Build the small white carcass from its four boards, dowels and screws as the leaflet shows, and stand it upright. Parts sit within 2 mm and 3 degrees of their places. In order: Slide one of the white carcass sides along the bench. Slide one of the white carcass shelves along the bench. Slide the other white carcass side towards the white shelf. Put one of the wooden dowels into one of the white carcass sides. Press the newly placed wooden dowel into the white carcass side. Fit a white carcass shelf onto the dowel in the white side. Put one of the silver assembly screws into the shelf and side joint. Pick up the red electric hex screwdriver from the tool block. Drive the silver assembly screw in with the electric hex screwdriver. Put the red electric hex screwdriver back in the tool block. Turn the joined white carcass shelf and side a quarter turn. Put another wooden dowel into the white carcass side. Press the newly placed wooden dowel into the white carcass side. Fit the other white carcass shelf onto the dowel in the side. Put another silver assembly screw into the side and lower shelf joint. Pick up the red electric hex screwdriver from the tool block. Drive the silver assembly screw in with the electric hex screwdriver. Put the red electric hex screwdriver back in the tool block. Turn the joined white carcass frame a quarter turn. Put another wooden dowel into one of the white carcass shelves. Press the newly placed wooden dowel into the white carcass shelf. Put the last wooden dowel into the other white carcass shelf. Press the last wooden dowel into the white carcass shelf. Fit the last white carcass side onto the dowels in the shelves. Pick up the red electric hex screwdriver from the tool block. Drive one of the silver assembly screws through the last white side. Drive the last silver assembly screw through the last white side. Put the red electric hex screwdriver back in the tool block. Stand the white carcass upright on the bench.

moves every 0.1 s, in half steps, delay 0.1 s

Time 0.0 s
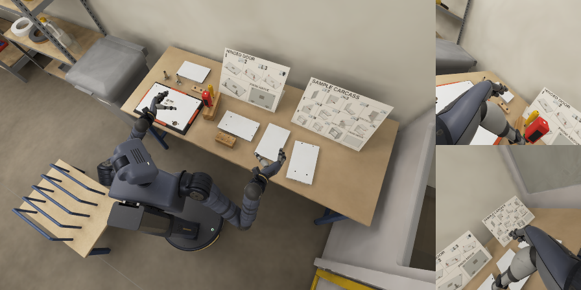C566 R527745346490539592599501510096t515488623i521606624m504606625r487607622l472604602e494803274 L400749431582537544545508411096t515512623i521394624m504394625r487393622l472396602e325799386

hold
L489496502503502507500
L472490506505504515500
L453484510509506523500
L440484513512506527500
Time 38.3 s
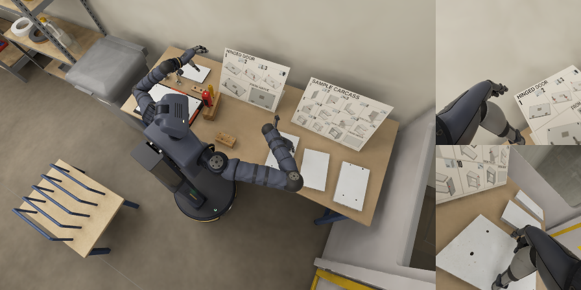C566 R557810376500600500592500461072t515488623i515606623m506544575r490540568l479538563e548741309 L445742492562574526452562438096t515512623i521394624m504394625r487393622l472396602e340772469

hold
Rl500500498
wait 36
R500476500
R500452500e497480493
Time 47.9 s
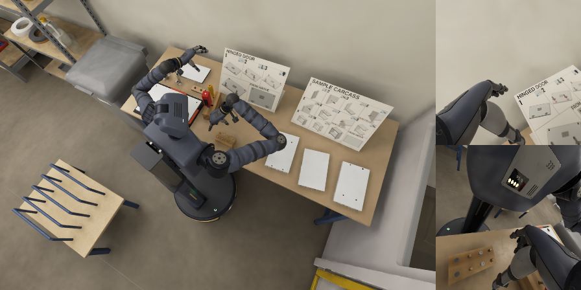C566 R464787405500600500404500471064t515493624i515599626m506544574r490540566l478538560e541763365 L445742492562574526452562438096t515512623i521394624m504394625r487393622l472396602e339771468

R500546500t500510500i500490500
R500532500t500512500i500488500
R500516500t500512500i500489500
Rt500510500i500488500
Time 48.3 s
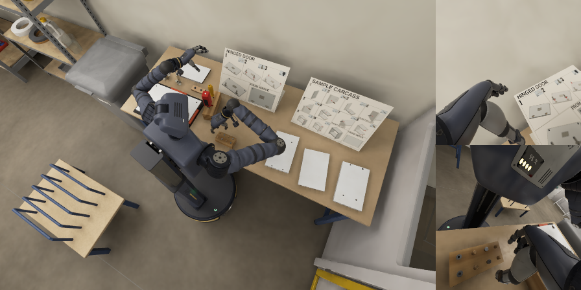C566 R464797405500600500404500472039t515508625i515582626m506544574r490540566l478538560e540769363 L445742492562574526452562438096t515512623i521394624m504394625r487393622l472396602e339771468

Rt500509500i500488500
Rt500509500i500494500
Rt500510500i500494500
Rt500501499i500495499l501501499
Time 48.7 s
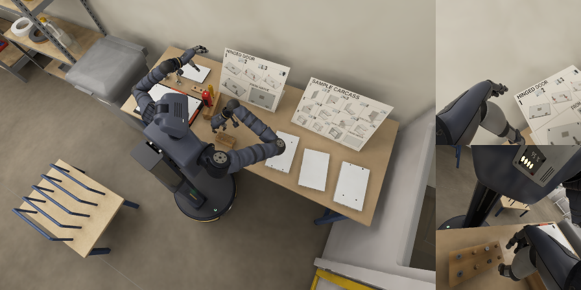C566 R464798405500600500404500472020t515521625i515568626m507544574r490540566l478538560e540769362 L445742492562574526452562438096t515512623i521394624m504394625r487393622l472396602e339771468

Rt501504499i501490498m500500498r500500498l501501498
R500504500t500501500i500499500m499500500r501500500l501500500
R500516498502498500500t500505500i500498500m500500499l500500499
R498522498t500501501i499504501m500500501r500500501l500500501
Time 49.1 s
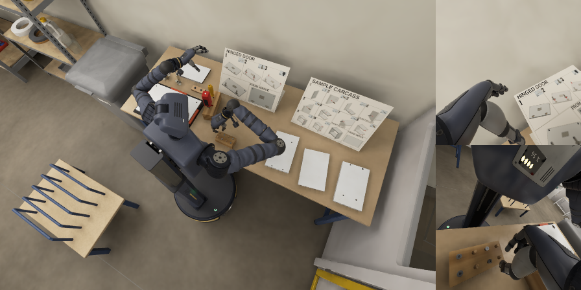C566 R464798405500600500404500472011t515526624i516561625m506544573r490540565l479539559e540769362 L445742492562574526452562438096t515512623i521394624m504394625r487393622l472396602e339771468

R498518498t500502500
R500514500
R500512500
R500510500
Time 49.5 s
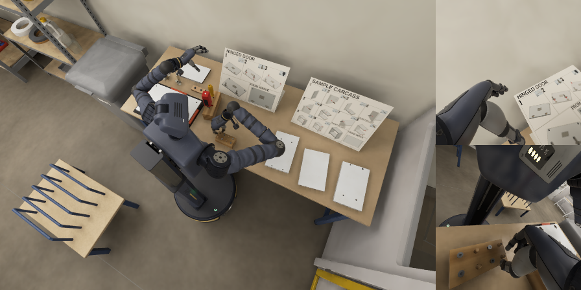C566 R464802405500600501404500471011t515528624i515564626m506544574r490540566l479539560e540771361 L445742492562574526452562438096t515512623i521394624m504394625r487393622l472396602e339771468

R500510500
R500508500
hold
hold
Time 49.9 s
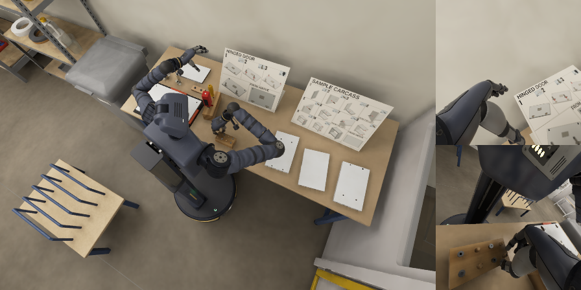C566 R464804405500600501404500471010t515529624i515564626m506544574r490540566l479539560e540772361 L445742492562574526452562438096t515512623i521394624m504394625r487393622l472396602e339771468

hold
Rt500505500i501494500
hold
Rt500505500i501494500
Rt500504500i501494500
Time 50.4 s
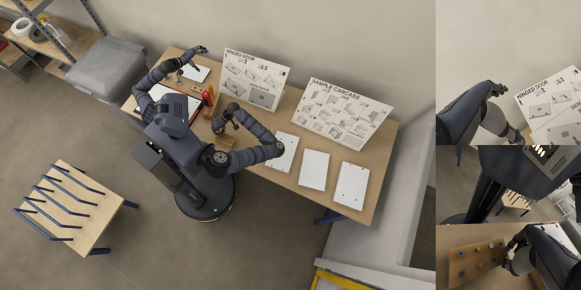C566 R464804405500600501404500471004t515533624i516559626m506544574r490540566l479539560e540772361 L445742492562574526452562438096t515512623i521394624m504394625r487393622l472396602e339771468

Rt500504500i500494500
Rt500504500i501494500
Rt500501500i500497499
Rt500505498i501493497m500500499r500500499l500500499
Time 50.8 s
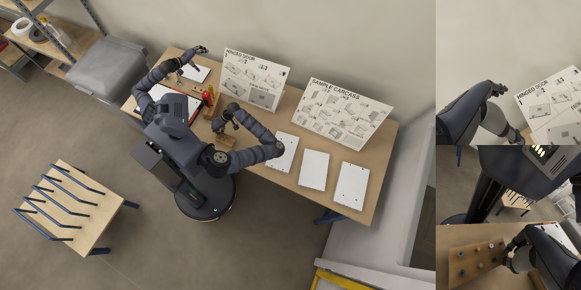C566 R464804405500600501404500471000t515535625i516555627m506544574r490540566l479539560e540772361 L445742492562574526452562438096t515512623i521394624m504394625r487393622l472396602e339771468

Rt501507498i501493497m500500497r500500497l500500497
Rt501509497i501496498l501500497
Rt501508498i500498499m500500497r500500497
Rm500500497r500500497l501501498
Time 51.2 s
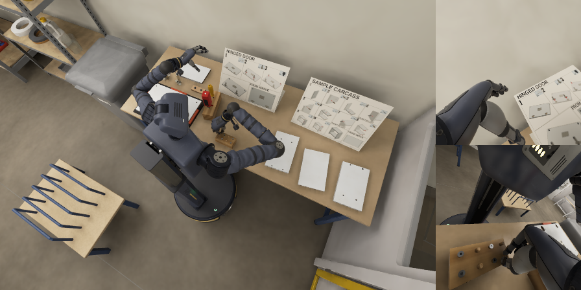C566 R464804405500600501404500471000t515534625i517551625m506544571r490540563l479539557e540772361 L445742492562574526452562438096t515512623i521394624m504394625r487393622l472396602e339771468

Rt501506498i500500499m500500497l500500498
Ri500500499m500500497r500501498l500501498
Ri500500499m500500499
Rt501507498i500499499
R500496500
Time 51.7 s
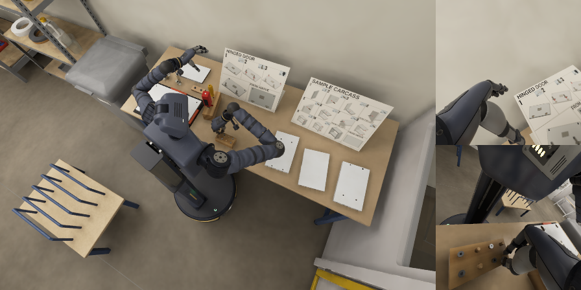C566 R464804405500600501404500471000t515534625i517552626m506544568r490541560l479540554e540772361 L445742492562574526452562438096t515512623i521394624m504394625r487393622l472396602e339771468

R500484500
R500472500
R500462498
R515456497498504502500e513472495
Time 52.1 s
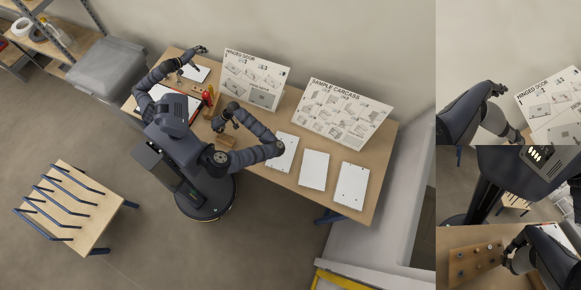C566 R464801405500600501404500471000t515534624i517552626m506544568r490541560l479541554e540771361 L445742492562574526452562438096t515512623i521394624m504394625r487393622l472396602e339771468

R546458496498514502500
R575466492498526502500
R595476488497532503500
R603484486499534504500
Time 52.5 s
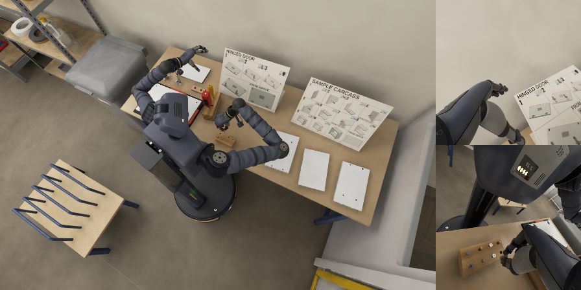C566 R473792404499600499402499482000t515534624i517552626m506544568r490541560l479541554e545765354 L445742492562574526452562438096t515512623i521394624m504394625r487393622l472396602e339772468

R605490486500536502500
R605496486500536502500
R606500484502536500500
R604502484504536501500e498474414
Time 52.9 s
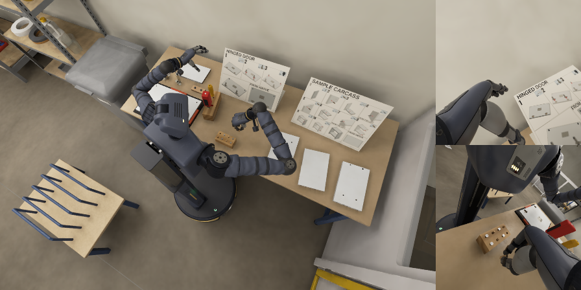C566 R496790401496600500400496509000t515534624i517552626m506544568r490541560l479541554e549762332 L445742492562574526452562438096t515512623i521394624m504394625r487393622l472396602e339772468

R604504484504536501500
R604508484504534501500
R604510484504534501500
R604512482504534501500
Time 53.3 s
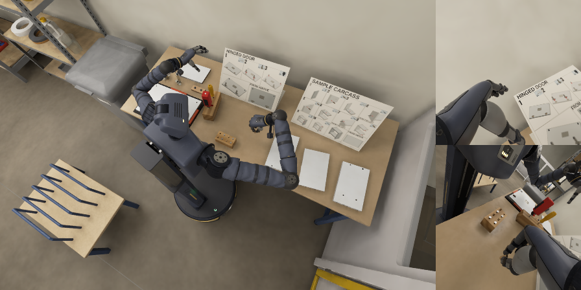C566 R519791398495600504407494536000t515534624i517552626m506544568r490541560l479541554e548757314 L445742492562574526452562438096t515512623i521394624m504394625r487393622l472396602e339772468

R605514480504534501500
R603516480504534501500
R600518481504532501500
R599524479502530498500t502509498i500499499
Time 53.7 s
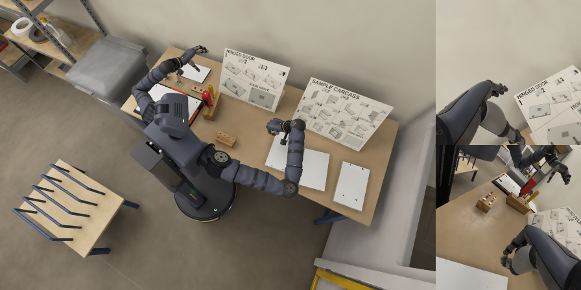C566 R542794394495600509419491559000t515534624i517552626m506544568r490541560l479541554e545755304 L445742492562574526452562438096t515512623i521394624m504394625r487393622l472396602e339772468

R599528479502530498500i500499499m500500499
R591530479500526498500t502510497i500498498r500501499l500500499
R576530482500522498500t502509497m500501498r500501498e500500500
R552530489500516500500m500501498l500501498e500502502
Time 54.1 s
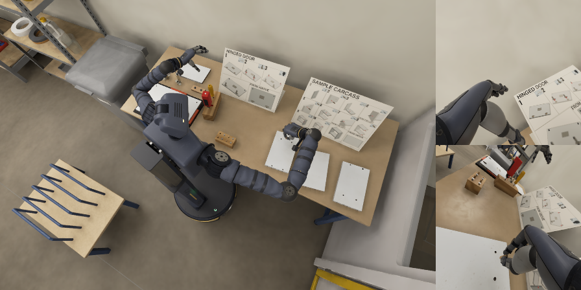C566 R564800390497599511434490575000t515534625i517552626m506544567r490541560l479541554e544756301 L445742492562574526452562438096t515512623i521394624m504394625r487393622l472396602e339772468

R526530493500508500500t501507498i500498499e500504502
R509526498500502498500i500499499
Rt501506499i500500499m500499501r499500501l500499501
Ri500500499m500499502
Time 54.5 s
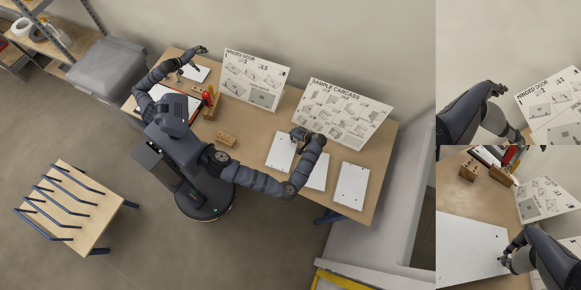C566 R572806388498599511440490579000t515534624i517552626m506545565r490542558l478541552e544756302 L445742492562574526452562438096t515512623i521394624m504394625r487393622l472396602e339771468

Rt501507498i500500499r500500502l501499502
Ri500500499
hold
hold
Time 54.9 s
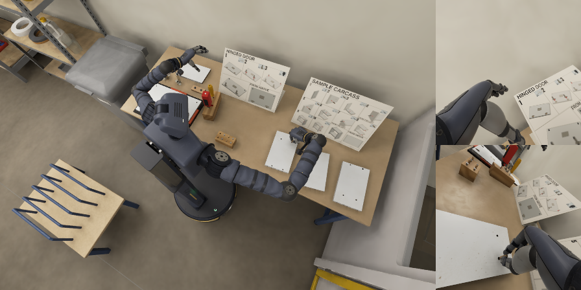C566 R571806388499599511440490579000t515534625i516552626m506544567r490542560l479540554e544756302 L445742492562574526452562438096t515512623i521394624m504394625r487393622l472396602e339771468

R497504505489500494500
R494506509480500489500
R496504507485500493500
hold
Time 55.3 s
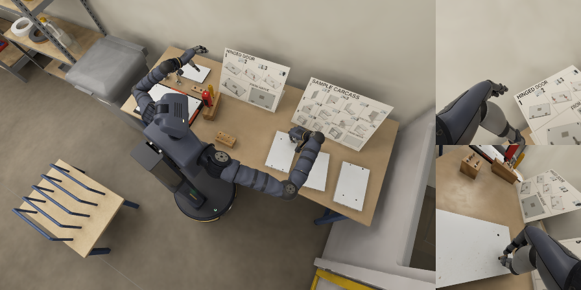C566 R571807388503600504440498580000t515534624i516552626m506544567r490542560l479540554e545756304 L445742492562574526452562438096t515512623i521394624m504394625r487393622l472396602e339771468

hold
hold
hold
hold
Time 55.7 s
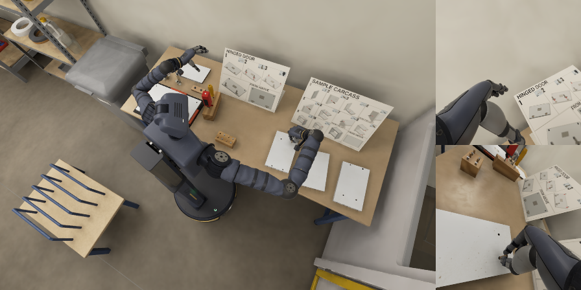C566 R571807389504600502440501580000t515534624i516552626m506544567r490542560l479540554e545756304 L445742492562574526452562438096t515512623i521394624m504394625r487393622l472396602e339771468

R498502500
R498504500
R500504500
R500504500
R500506500
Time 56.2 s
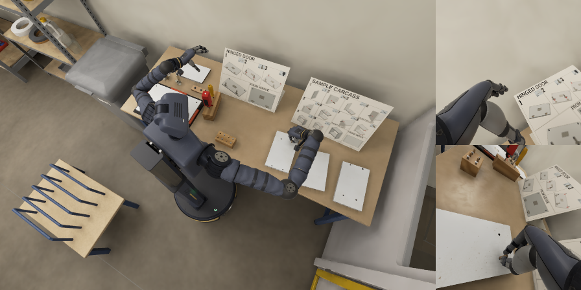C566 R571808389504600502440501580000t515534624i516552626m506544567r490542560l479540554e545757304 L445742492562574526452562438096t515512623i521394624m504394625r487393622l472396602e339771468

hold
hold
hold
R500502500
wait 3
R500504500
hold
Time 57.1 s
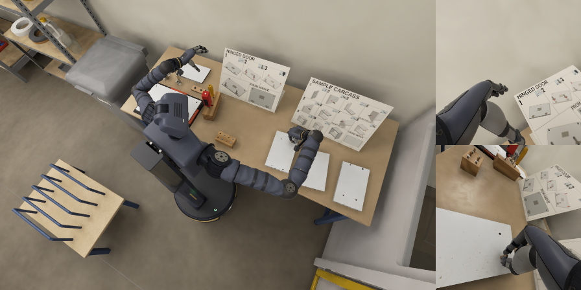C566 R571809389504600502440501580000t515534624i516552626m506544567r490542560l479540554e545757304 L445742492562574526452562438096t515512623i521394624m504394625r487393622l472396602e339771468

R500506500t500505499m500500501
Rt500502500m500500501
Rt500499500i500501500m500500499
Rt500498500i499503501m500500499
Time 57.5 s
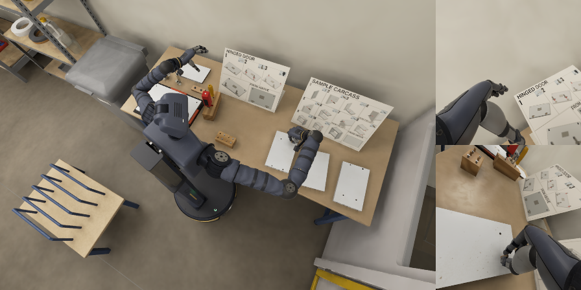C566 R571809389504600502440501580000t515534625i517552626m506544568r490542560l479540554e545757304 L445742492562574526452562438096t515512623i521394624m504394625r487393622l472396602e339771468

Rt500497500i499505501
Rt500496500i499506501
Rt500490499i498519500m500500503r500500502l500500502
Rt500493500i498521500m500500505l500499503
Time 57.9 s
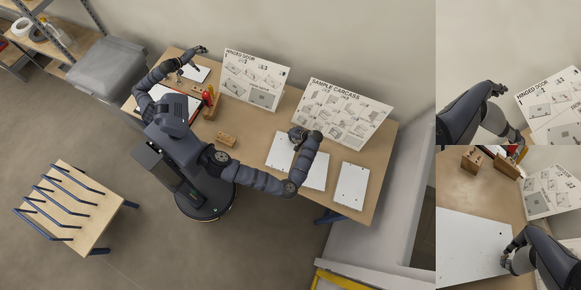C566 R571810389504600502440501580003t515530625i516553626m506544567r490542560l479540554e545757304 L445742492562574526452562438096t515512623i521394624m504394625r487393622l472396602e339771468

Rt500498500i500511498m500500506
Ri500501499m500499503r500500502l500499502
R500496500t500502500m500500502l500500502
R500488500i500498500r500500502
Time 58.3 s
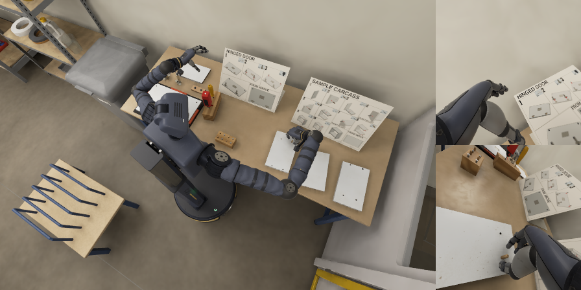C566 R571810389504600502440501580016t515525625i515570626m506543573r490542563l479539557e545757304 L445742492562574526452562438096t515512623i521394624m504394625r487393622l472396602e339771468

R498478500
R498474500r500499501
R502474498m500500501
R508482492500500502500r500499501
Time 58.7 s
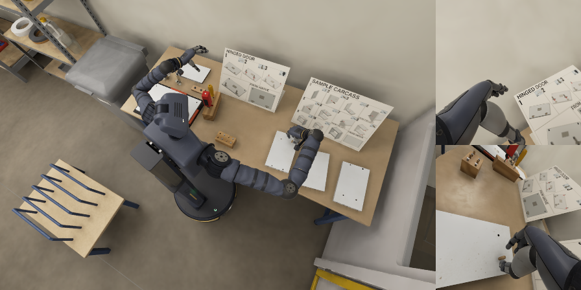C566 R571806389504600502440501580015t515526625i515568626m507543574r490541565l478539559e545756304 L445742492562574526452562438096t515512623i521394624m504394625r487393622l472396602e339771468

R516490485499500504500
R518498482497500505500
R516500483497500505500
R510502490499500504500l500500501
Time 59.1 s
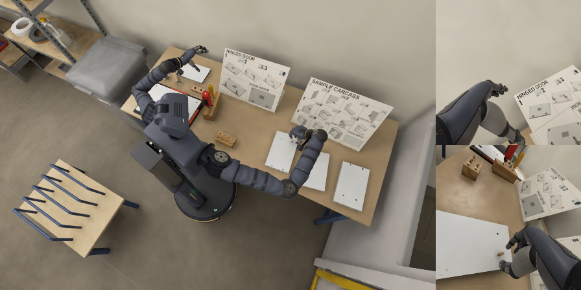C566 R573803386501600501440500580015t515526625i515568626m507543574r490540566l478539559e545755304 L445742492562574526452562438096t515512623i521394624m504394625r487393622l472396602e339771468

R505504497
hold
hold
hold
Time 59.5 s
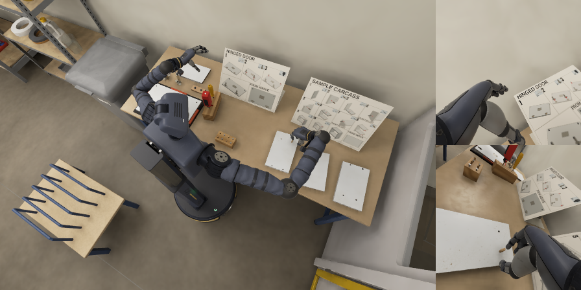C566 R575804385500600500440499580015t515526625i515568626m507543574r490540566l478539560e545756305 L445742492562574526452562438096t515512623i521394624m504394625r487393622l472396602e339771468

R498504500
R498506498
R500508498498500500500
R500508498
R500510498
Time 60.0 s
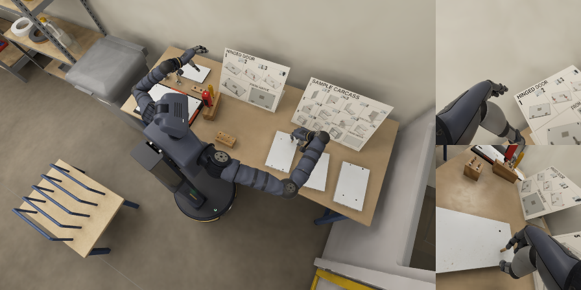C566 R575805384500600500440500580015t515526625i515568626m507543574r490540566l478539560e545756305 L445742492562574526452562438096t515512623i521394624m504394625r487393622l472396602e339771468

R500510498
R502514498
R502518498i500499500
R502520498
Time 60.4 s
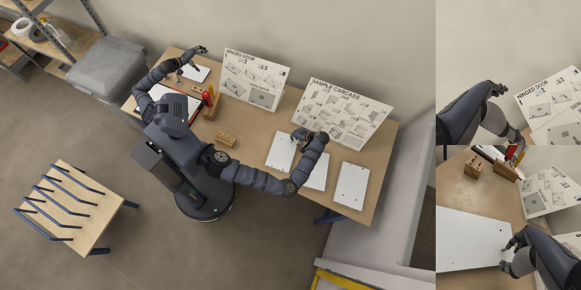C566 R575806384500600500440500580015t515526625i515568625m507543574r490540566l478539560e545756305 L445742492562574526452562438096t515512623i521394624m504394625r487393622l472396602e339771468

R503522497
R503524497
R505528495i499500500
hold
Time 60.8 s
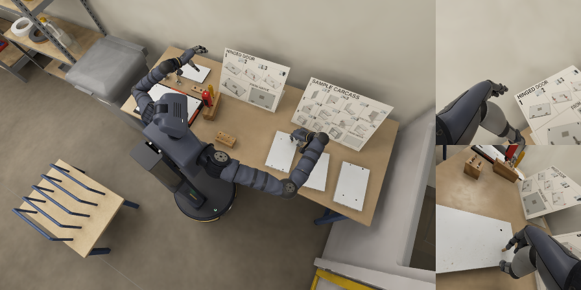C566 R575807384499600501440499580014t515526625i515567625m507543574r490540566l478539560e545757305 L444742492562574526452562438096t515512623i521394624m504394625r487393622l472396602e339771468

hold
hold
R505526497
R505528497i500500501
hold
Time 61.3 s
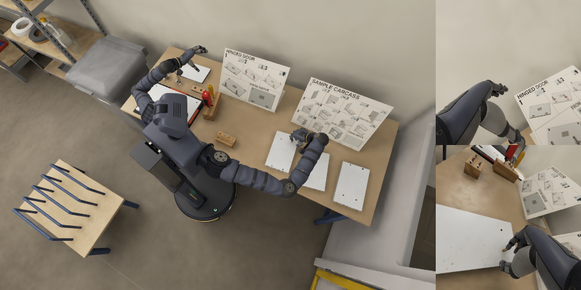C566 R574808384499600502440498580014t515526625i515566624m507543574r490540566l478539560e545757305 L444742492562574526452562438096t515512623i521394624m504394625r487393622l472396602e339771468

hold
R508528493
R508530493i500502502
Ri499502502
R505532495
Ri499503501
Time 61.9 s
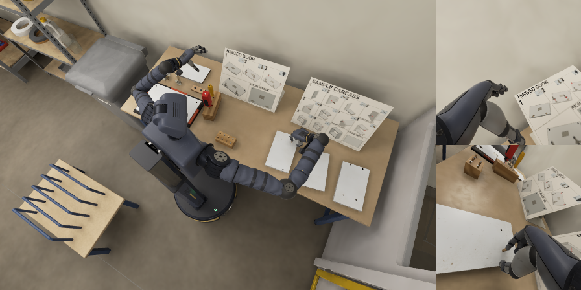C566 R574808384499600502440498580014t515526625i515566626m507543574r490540566l478539560e545757305 L444742492562574526452562438096t515512623i521394624m504394625r487393622l472396602e339771468

hold
R507530495 L508498502
R507522495i500504501 L506480501
R505512497i500504500 L506462501
R505500497 L504448501
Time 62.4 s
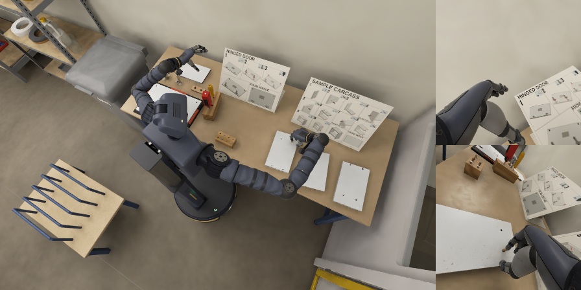C566 R574807384499600502440498580014t515526625i515566626m507543574r490540566l478539560e545757305 L444740492562574526452562438096t515512623i521394624m504394625r487393622l472396602e340770469

R502484498 L500442498
R500464502 L498444500
R498454502i500499500 L496452499
R498470502500500500500i500498500 L496472499
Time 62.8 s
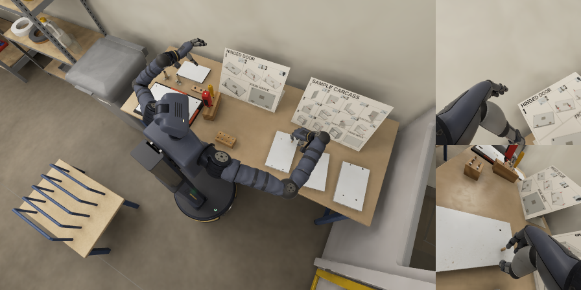C566 R575804384499600500440500580016t515526625i515570626m507543574r490540566l478539560e545756305 L444728492562574526452562438096t515512623i521394624m504394625r487393622l472396602e344763474

R500490500
hold
hold
Re500492498
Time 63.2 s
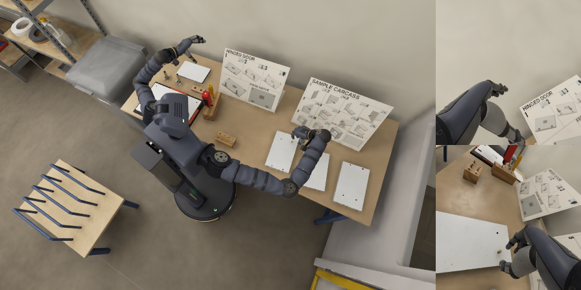C566 R575800384499600500440500580015t515526625i515568626m507543574r490540566l478539560e546755305 L444724492562574526452562438096t515512623i521394624m504394625r487393622l472396602e345761476

R500492500e500484498 L500492500e500494500
R500478500e500476500 L500478500e500480500
R500464500e500464500 L500464500e500464500
R500454500e500458500 L500454498e503456503
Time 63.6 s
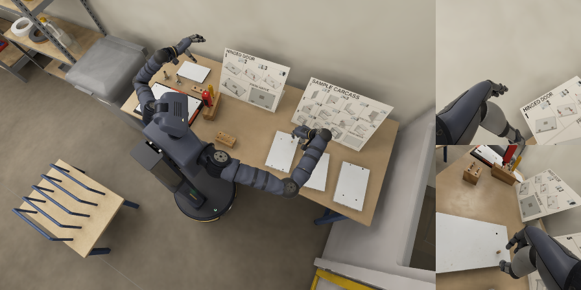C566 R575797384499600500440500580015t515526625i515568626m507543574r490540566l478539560e546752305 L444722492562574526452562438096t515512623i521394624m504394625r487393622l472396602e345759476

R500448500e500456500 L500448500e507454506
R500454500e500458500 L500454500e503458503
R500458500e500460500 L500458500e500460500
R500458500e500458500 L500458500e498458500
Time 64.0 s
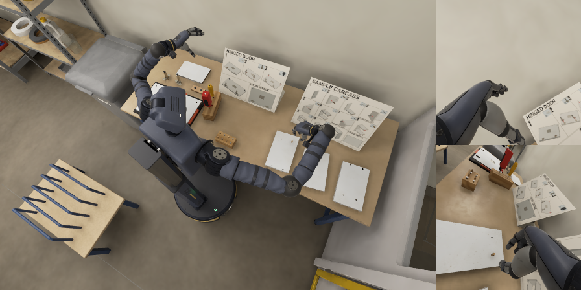C566 R575787384499600500440500580015t515526625i515568626m507543574r490540566l478539560e546743305 L444711492562574526452562438096t515512623i521394624m504394625r487393622l472396602e347749477

R498460500e500458500 L498460500e498458500
R500462500e500462498 L498464500e498464500
R500468500e500468500 L500470500e498468498
R500470500e498466500 L500470500e497468497
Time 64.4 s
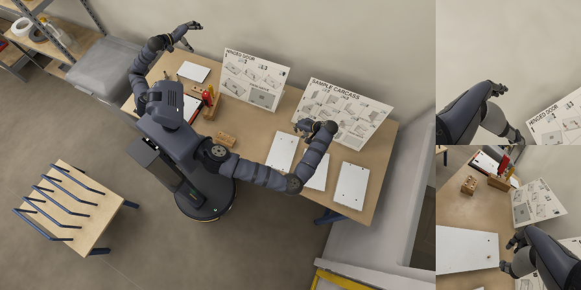C566 R575778384499600500440500580015t515526625i515568626m507543574r490540566l478539560e546734305 L444702492562574526452562438096t515512623i521394624m504394625r487393622l472396602e346740477

R500476500e498466500 L500474500e493470494
Re500480500 Le493482494
hold
hold
